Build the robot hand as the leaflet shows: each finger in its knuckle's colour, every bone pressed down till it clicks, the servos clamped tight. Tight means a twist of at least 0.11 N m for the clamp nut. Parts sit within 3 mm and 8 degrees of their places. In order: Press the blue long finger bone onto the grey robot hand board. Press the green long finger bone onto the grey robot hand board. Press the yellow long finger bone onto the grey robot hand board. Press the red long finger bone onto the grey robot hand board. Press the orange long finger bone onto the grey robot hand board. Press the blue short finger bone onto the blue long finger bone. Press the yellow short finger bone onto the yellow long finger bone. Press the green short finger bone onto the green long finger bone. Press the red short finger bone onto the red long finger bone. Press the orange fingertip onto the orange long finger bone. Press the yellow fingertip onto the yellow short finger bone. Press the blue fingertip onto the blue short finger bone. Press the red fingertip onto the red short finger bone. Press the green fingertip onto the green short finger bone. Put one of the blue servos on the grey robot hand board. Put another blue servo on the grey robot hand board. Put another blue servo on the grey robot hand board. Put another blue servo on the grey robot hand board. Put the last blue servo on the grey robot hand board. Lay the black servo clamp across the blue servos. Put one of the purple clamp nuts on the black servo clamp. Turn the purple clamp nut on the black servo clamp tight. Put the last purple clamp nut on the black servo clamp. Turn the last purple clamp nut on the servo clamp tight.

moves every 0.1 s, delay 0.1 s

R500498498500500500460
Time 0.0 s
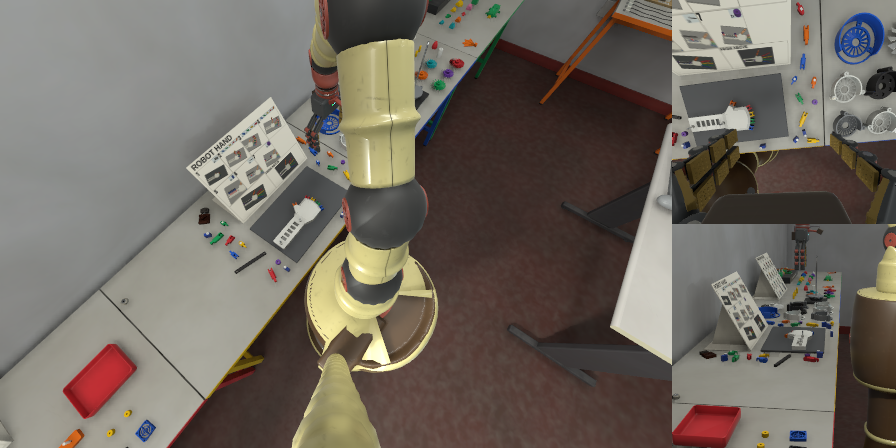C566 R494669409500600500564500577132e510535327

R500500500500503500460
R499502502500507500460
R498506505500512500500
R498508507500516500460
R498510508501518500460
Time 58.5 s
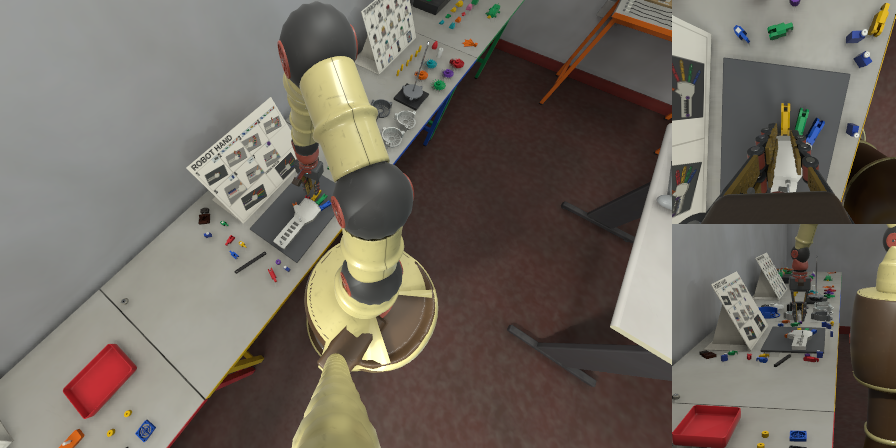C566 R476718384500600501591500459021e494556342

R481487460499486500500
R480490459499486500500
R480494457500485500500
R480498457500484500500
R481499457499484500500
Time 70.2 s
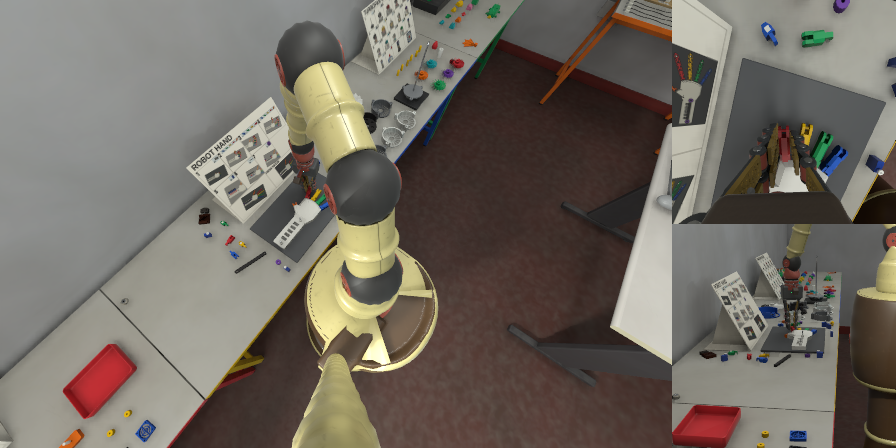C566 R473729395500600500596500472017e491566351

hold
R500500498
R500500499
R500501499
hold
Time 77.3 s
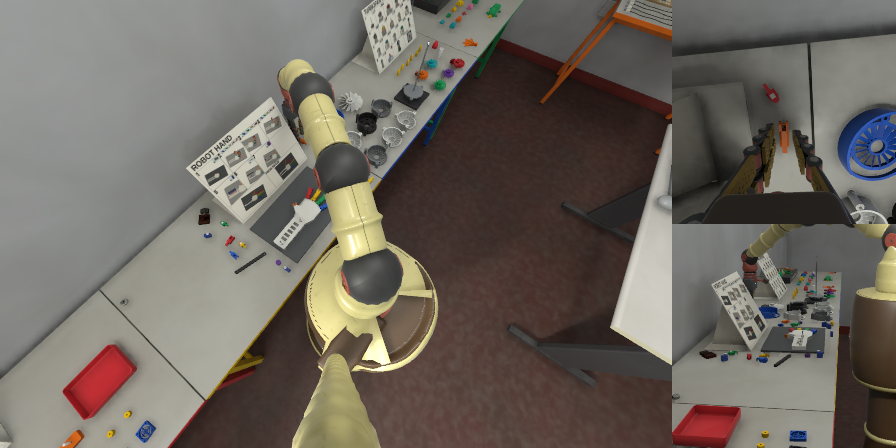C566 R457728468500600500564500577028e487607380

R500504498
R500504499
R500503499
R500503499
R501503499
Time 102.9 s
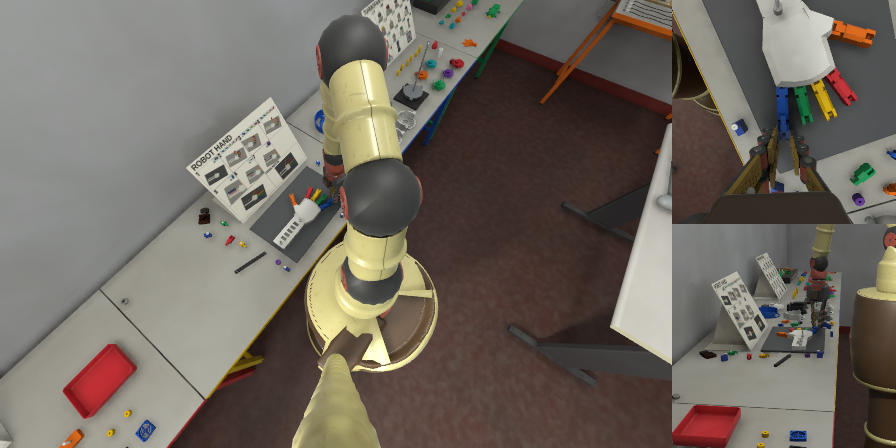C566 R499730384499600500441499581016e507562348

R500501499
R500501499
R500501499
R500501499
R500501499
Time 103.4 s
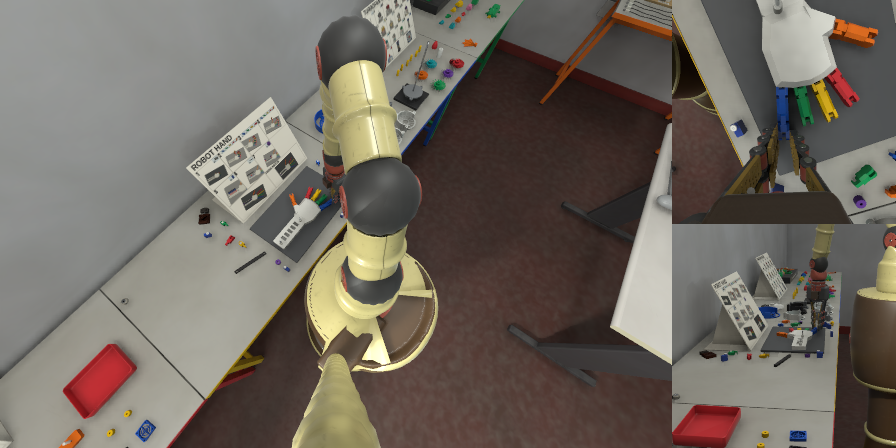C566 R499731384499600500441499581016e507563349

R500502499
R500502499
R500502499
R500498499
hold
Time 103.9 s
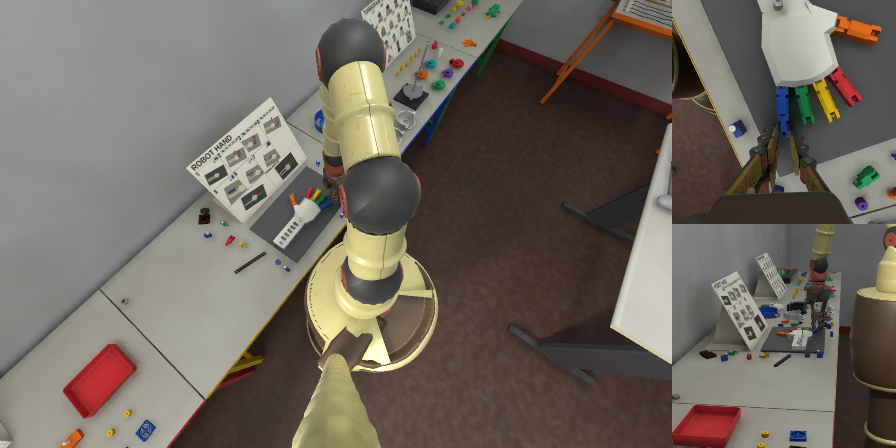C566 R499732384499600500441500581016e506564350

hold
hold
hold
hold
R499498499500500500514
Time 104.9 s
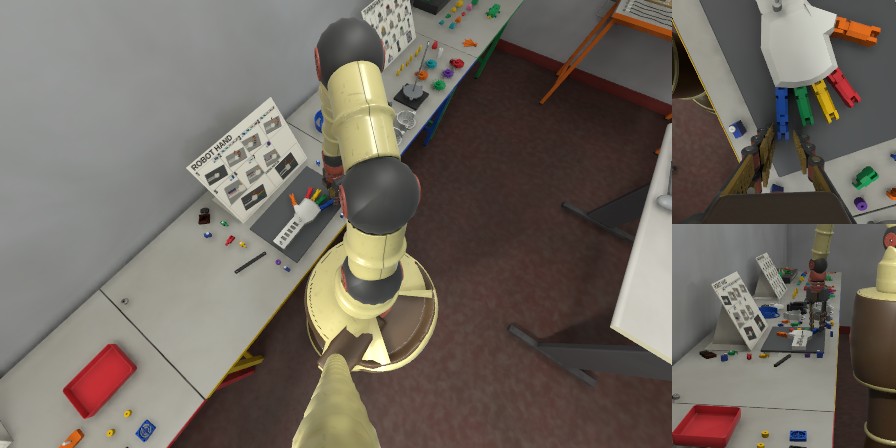C566 R499732384500600500441500581028e506564350

hold
hold
R501488499
R502478500
R510470505501499501500
R520472510500497500500
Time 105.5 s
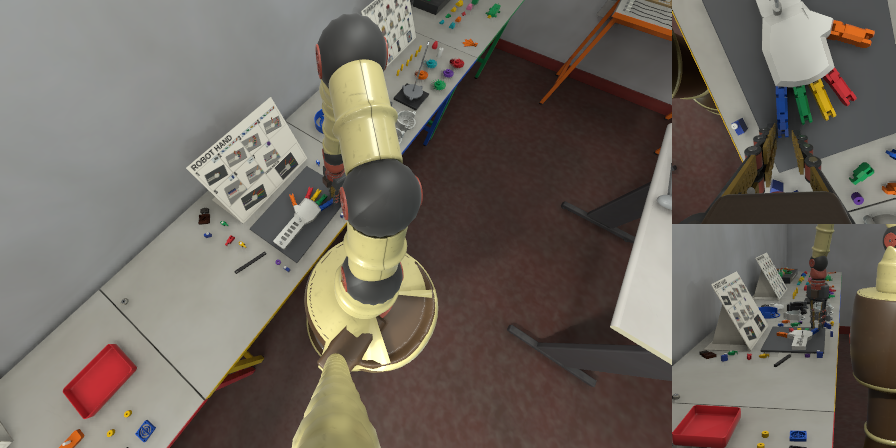C566 R500728384499600500441499581026e507561347

R531481517500495500500
R536492521500494500503
R539499522500493500500
R539500523500493499500
R539500522500493499500
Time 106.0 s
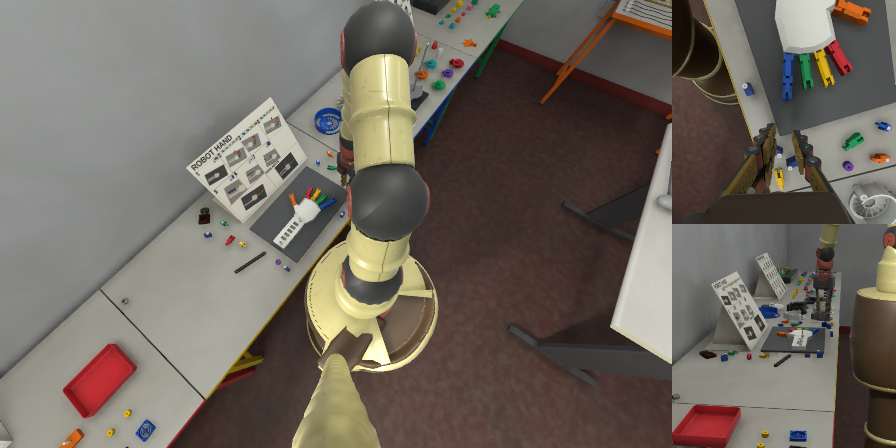C566 R514720392498600500435498576026e517557347

R538501522500493499500
R538503522501494499500
R536506521501494499500
R525509513
R511510505500498499500
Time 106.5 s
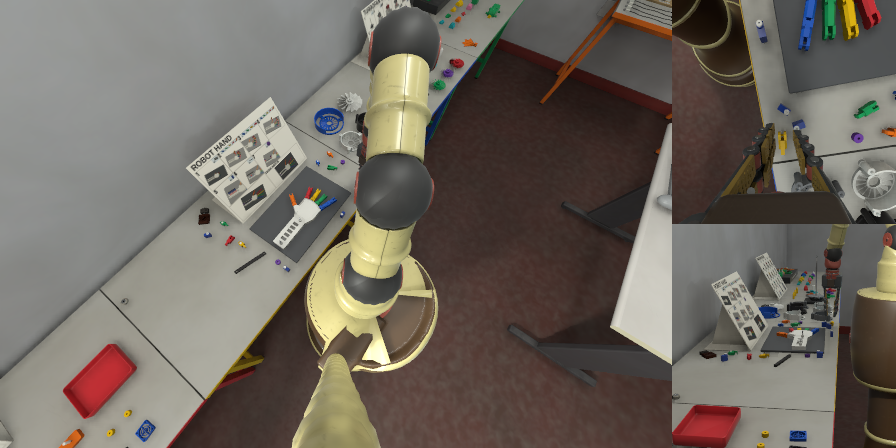C566 R533722404498600500426499568029e528562352

R501507499
R499502499
hold
hold
R500500499
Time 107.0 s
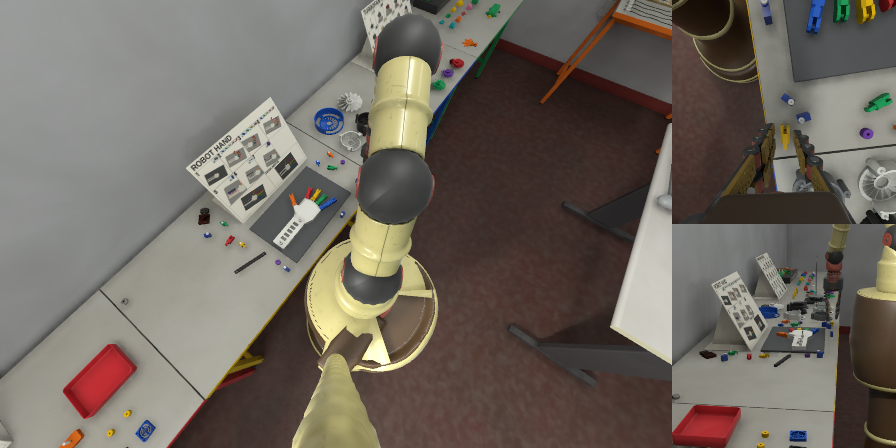C566 R536726405499600500425500566029e530565355

R500502499500501500500
R500504499
R500504500501502500500
R499504501
R500504501
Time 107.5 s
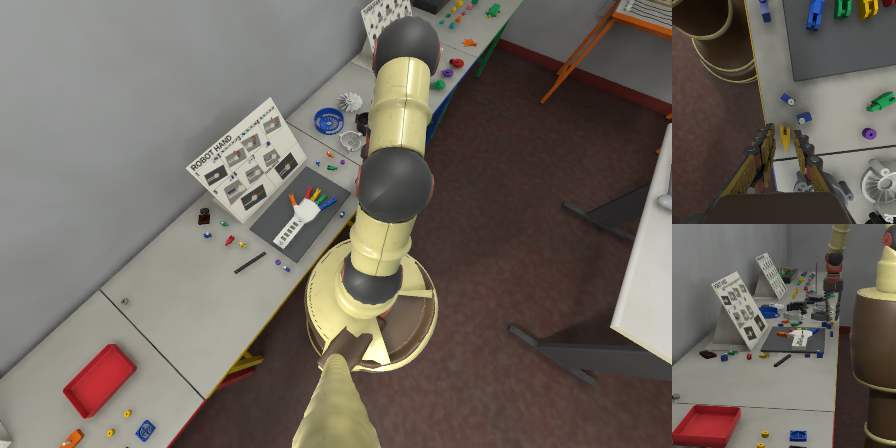C566 R536728406499600500426499567029e529567356

R500504500
R500504499
R500504499
R500504498
R500504499
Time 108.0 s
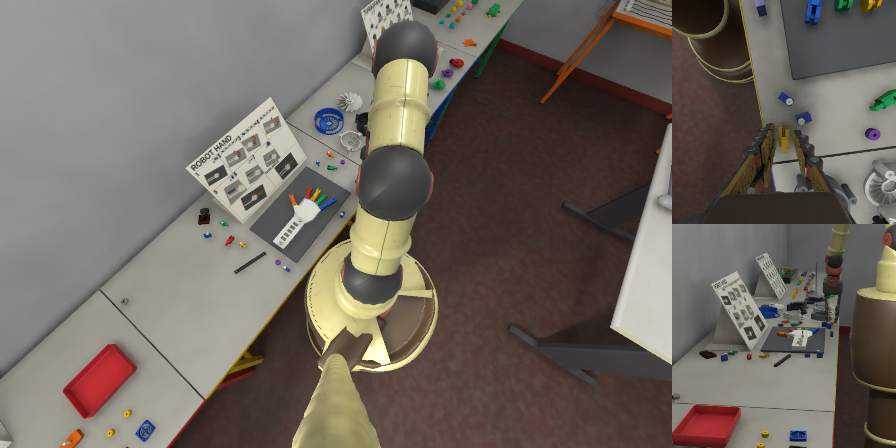C566 R535731406499600500427499568029e530569357

R500504499
R500505499
R500505498
R500504498
hold
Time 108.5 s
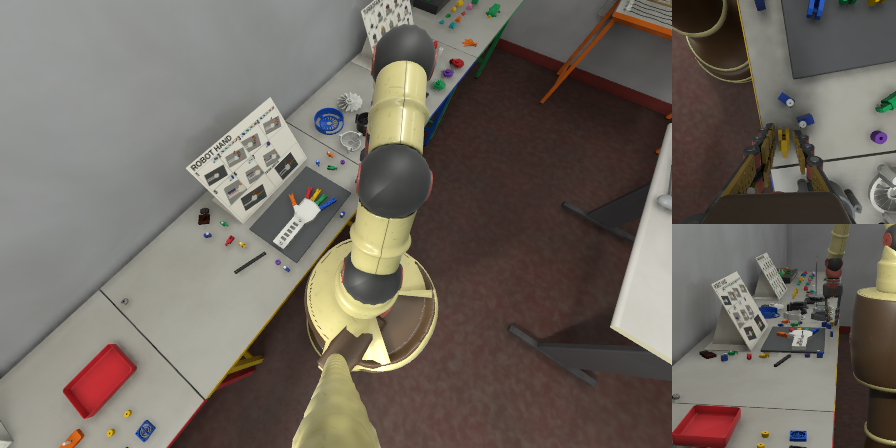C566 R535734406499600500427499568029e530571359

hold
hold
R500498499500500500472
hold
hold
hold
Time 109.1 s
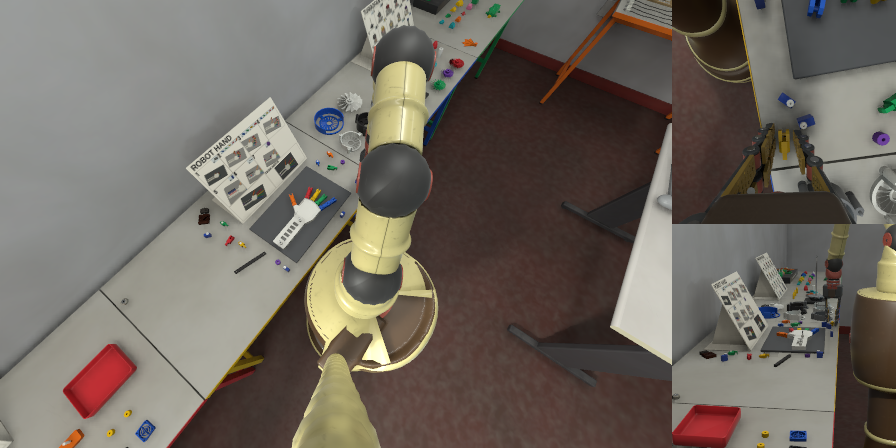C566 R535735406499600500427499568027e530572359

hold
hold
hold
hold
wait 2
R501488499
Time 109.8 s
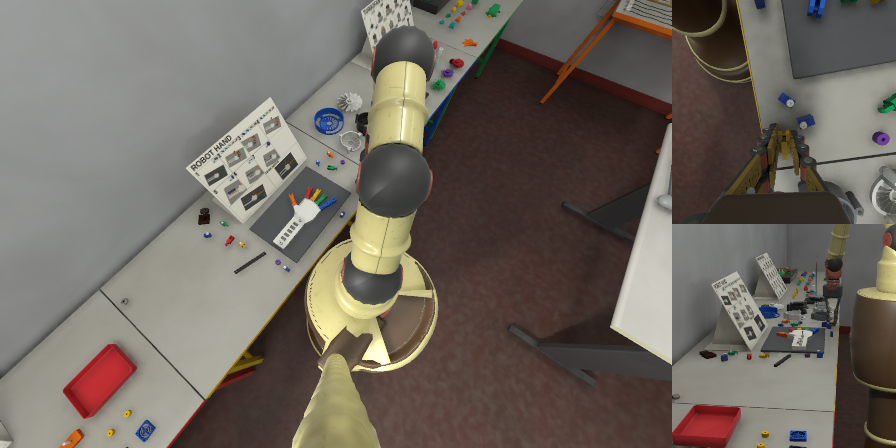C566 R535735406499600500427499568017e530572359

R500478499500501500500
R497471499500507500500
R492474497499513500500
R490480498499517500500
R490487499500519500500
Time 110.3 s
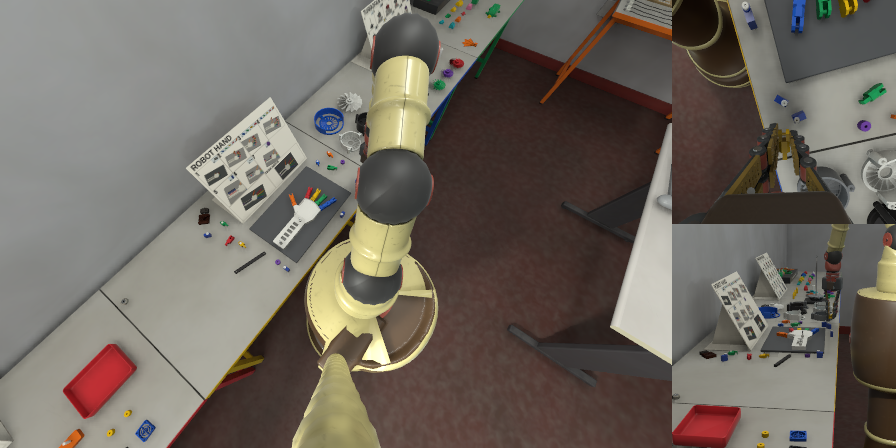C566 R533724406500600500435499576017e528565355

R490492499500520500500
R489493499500520500500
R489494498500519500500
R489495498500519500500
R489496497500520500500
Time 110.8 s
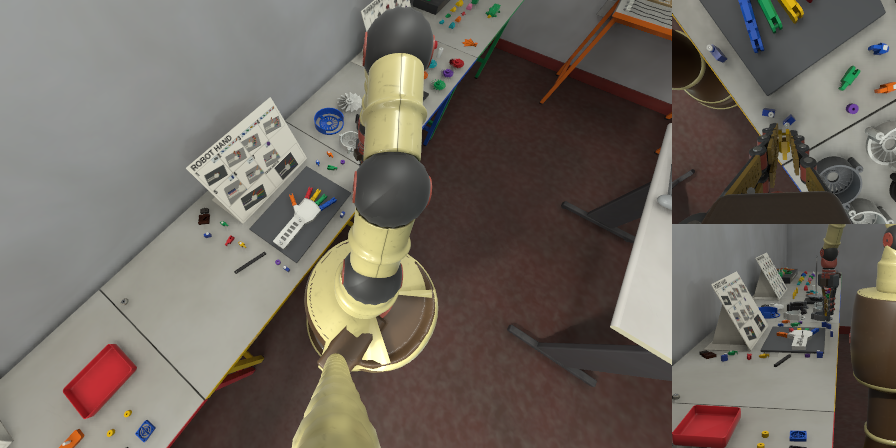C566 R528721406500600500464500593017e525562352

R488497497500520500500
R489497497500520501500
R489497498500519501500
R489497498500519500500
R489498497500520500500
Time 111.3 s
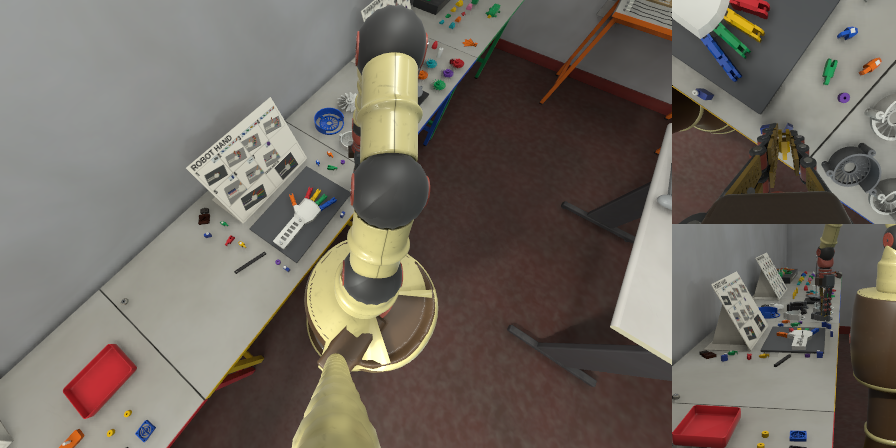C566 R522721405500600500498500600017e522561352

R488498497500520500500
R488498497500520500500
R487498498500519500500
R488499498500519500500
R488499498500519501500
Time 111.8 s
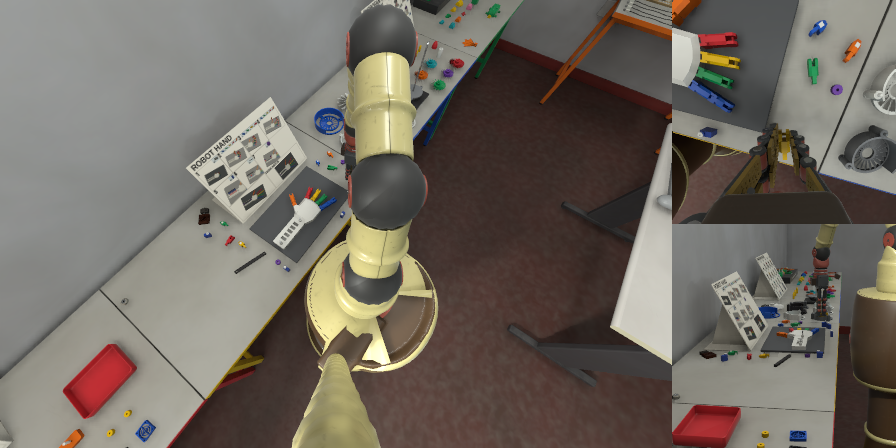C566 R516720405500600500532500595017e518561352

R488499497500520501500
R488498497500520500500
R489498497500520500500
R488498498500519500500
R488498497500519500500
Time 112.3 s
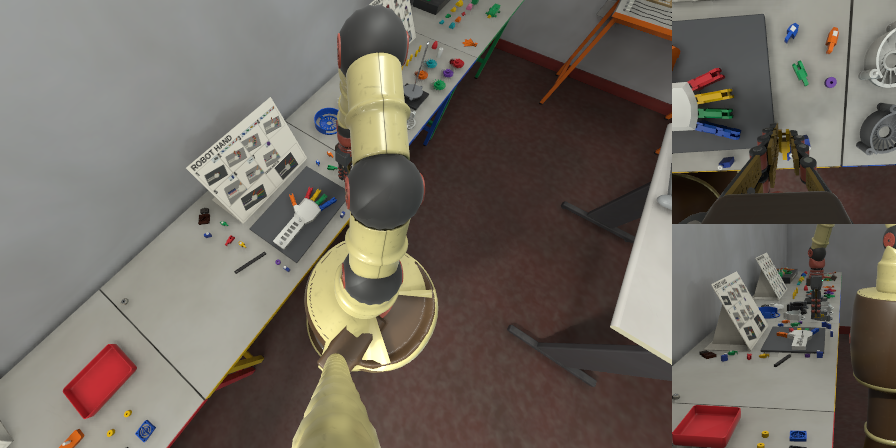C566 R511721404500600500563500578017e515561351

R488498497500520500500
R488498497501520500500
R488498498501520500500
R488498498500519500500
R488498498500519501500
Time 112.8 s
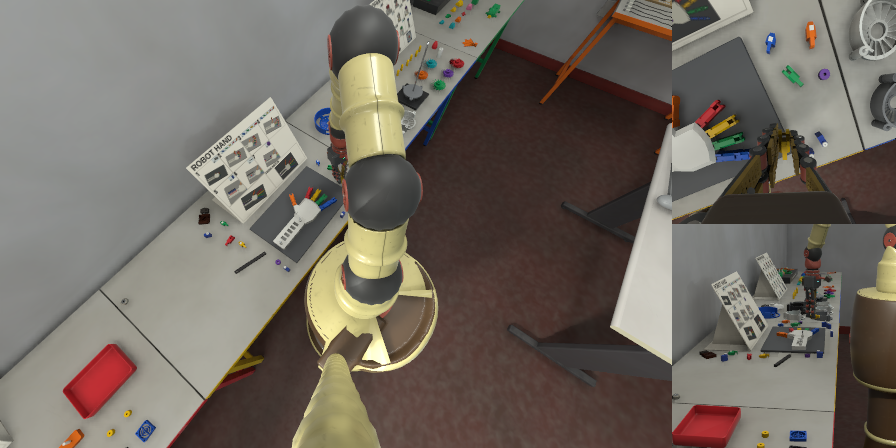C566 R505720403501600500586499552017e511561351

R488499498500520501500
R488499498500520500500
R488499498500520500500
R488498498500519500500
R489499497500519501500
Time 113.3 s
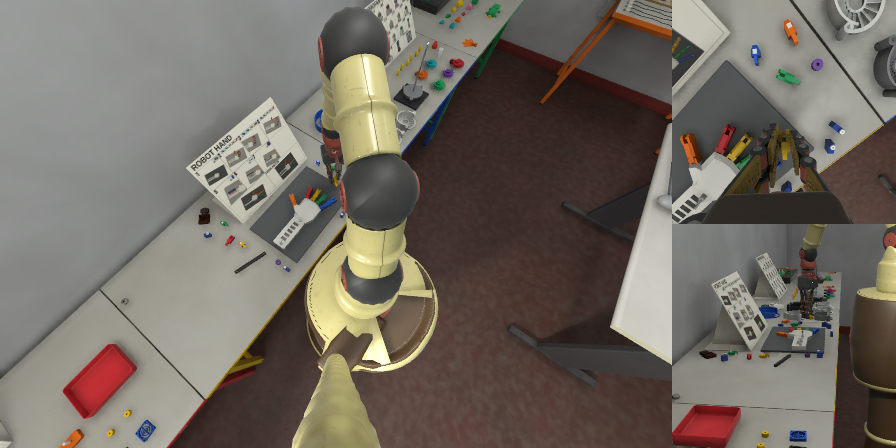C566 R498721403500600500598500520017e508561351

R489499497500520500500
R489500497500520500500
R489500498500519500500
R489502497500519500500
R489503497500520500500
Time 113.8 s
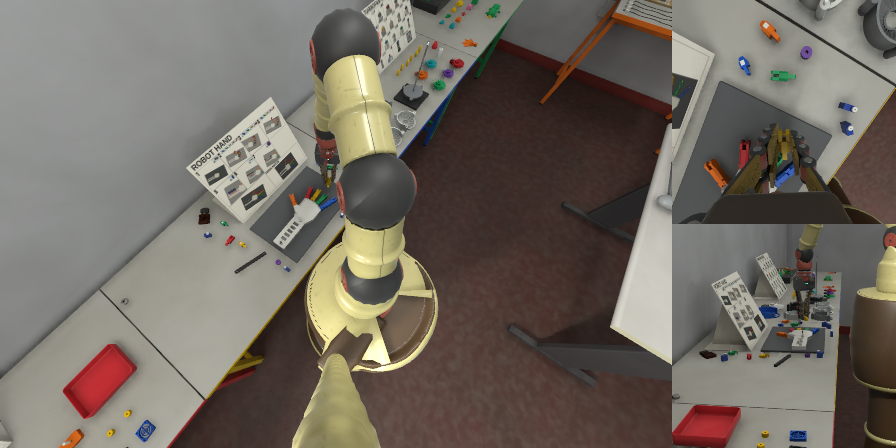C566 R493721403500600500599500486017e505562351

R488504496500520500500
R489504496500520500500
R489505496500518500500
R492508497501513500500
R496509498501507500500
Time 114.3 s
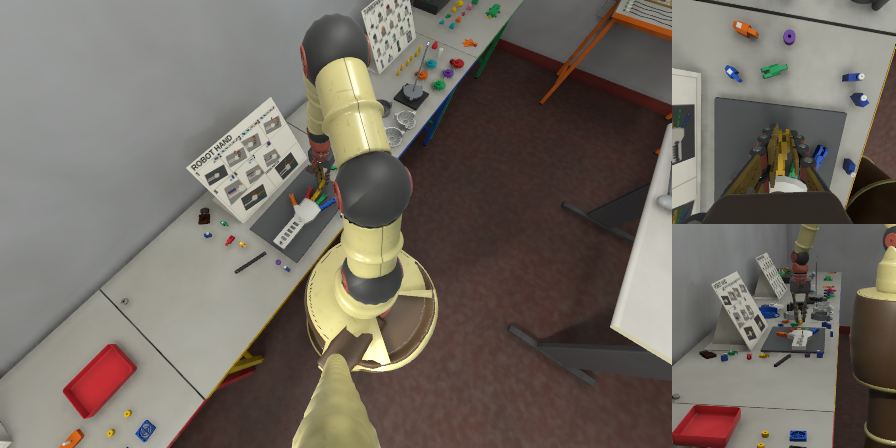C566 R487725401501600499589499454017e501564352

R500506498
hold
R500499498500500500500
hold
R500498499
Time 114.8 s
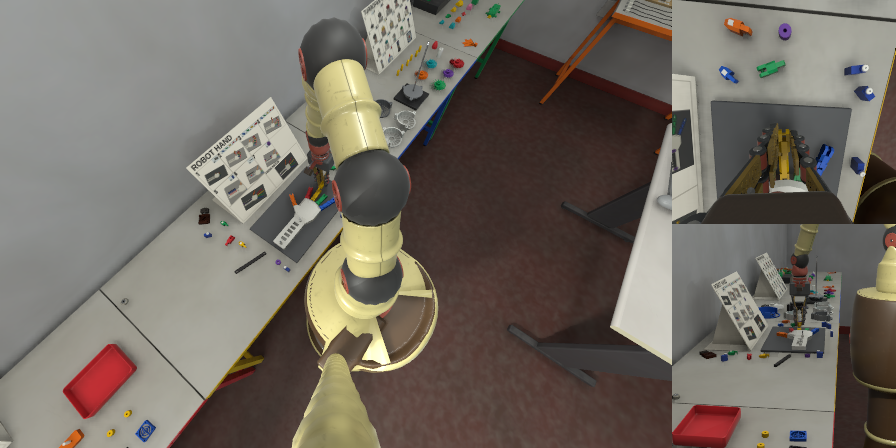C566 R487727401501600499587499450017e500566353

hold
hold
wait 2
R500499499
R500500499
R499500499
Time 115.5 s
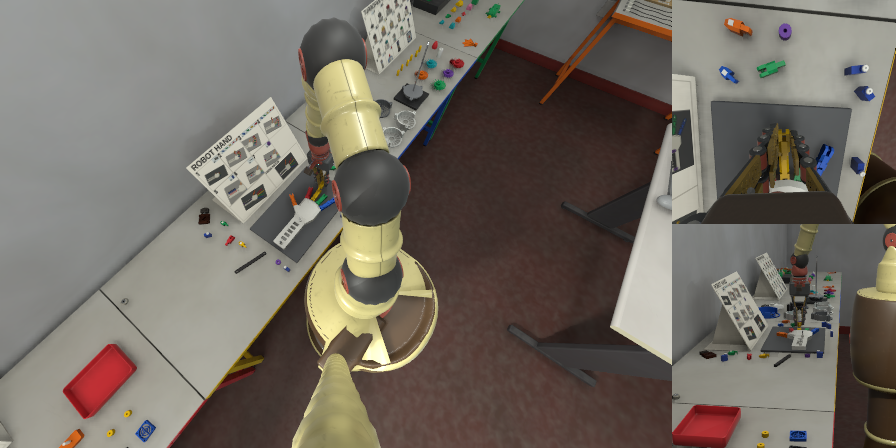C566 R487727401501600499587499451017e500566353

R499500499
R499500499
hold
R500499499
hold
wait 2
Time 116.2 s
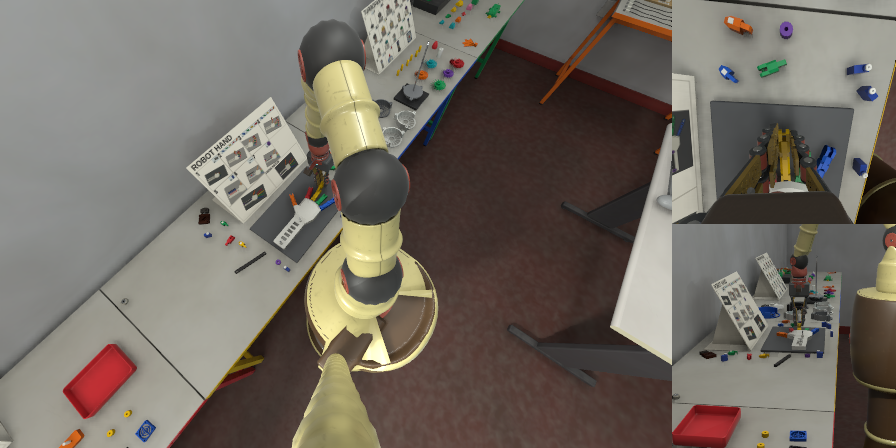C566 R487728401501600499587499451017e499567353

hold
R500498499
hold
R500499499
R500500499
R500500499
R500501499
R500501499
R500501499
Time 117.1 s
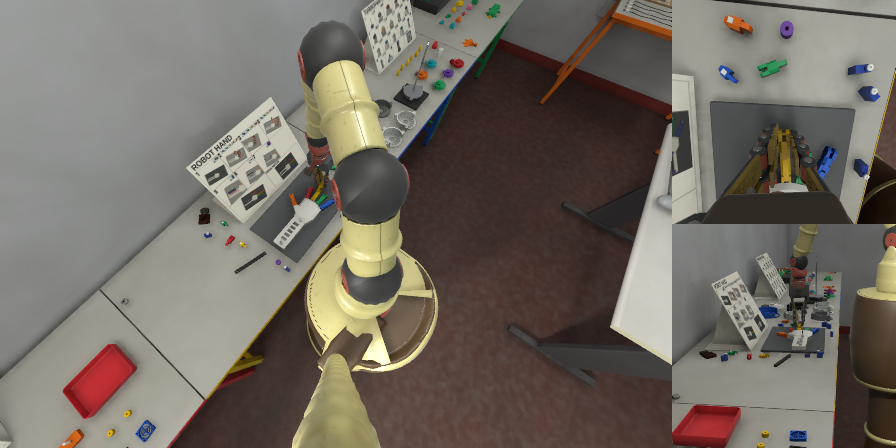C566 R487729401501600499587499451017e499567354

R500500499
R500501499
R500501499
R500501499
R500501499
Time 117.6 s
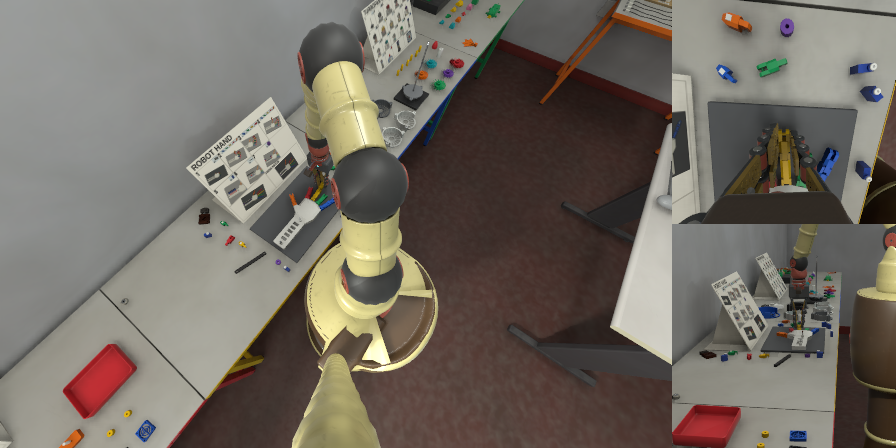C566 R487730401501600499587499451017e499568355

hold
R500500499
R500500499
R500501499
hold
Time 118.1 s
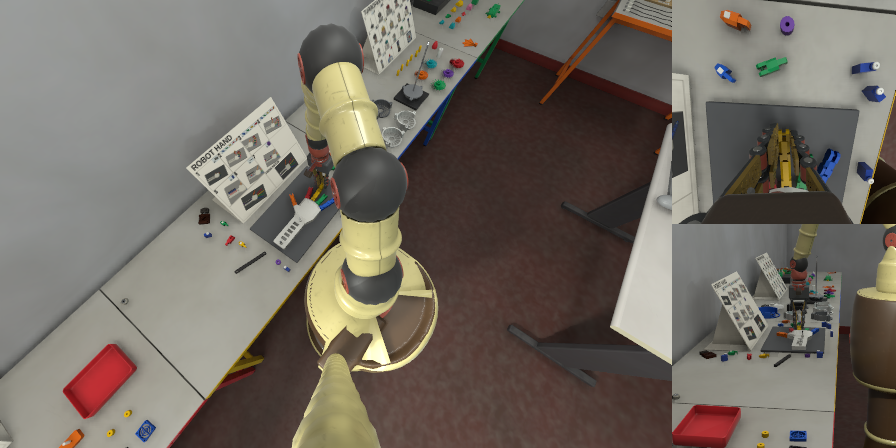C566 R486731401501600499587499451017e499569355

R500501500
R500501500
R500498499
hold
hold
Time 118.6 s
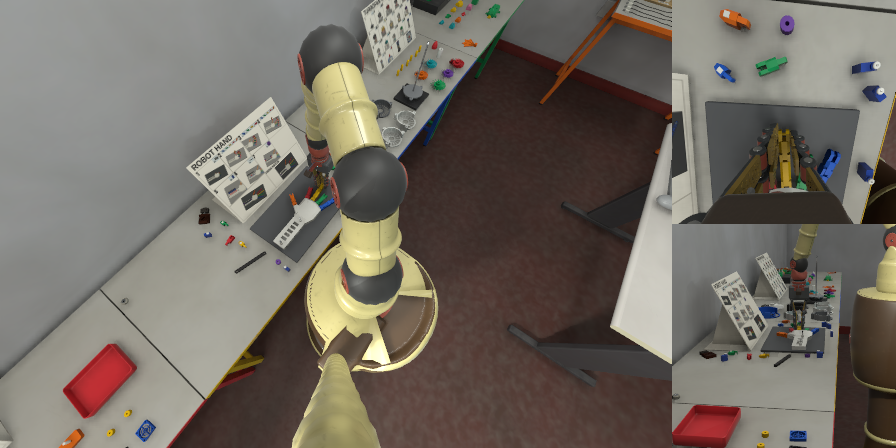C566 R486731401501600499587499451017e499569356

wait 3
R500498500500500500515
R500498500500500500507
hold
hold
R501499499
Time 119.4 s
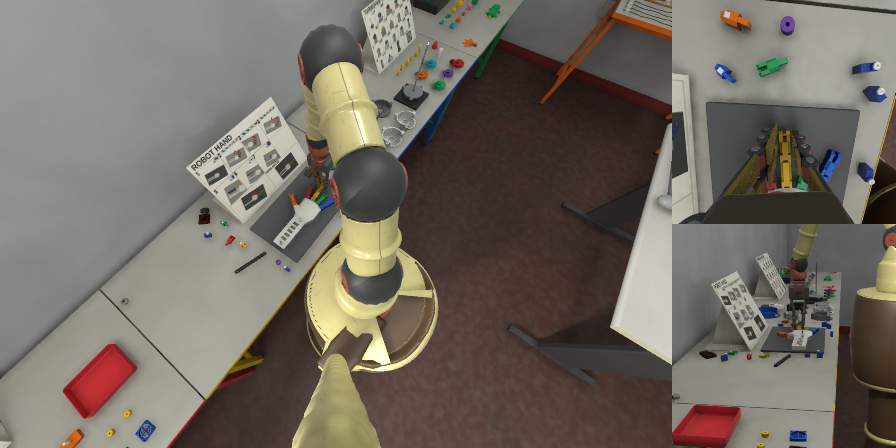C566 R486731402501600499587499451024e499569355

hold
hold
hold
R500487499
R500478500500498500500
R500476504501492500500
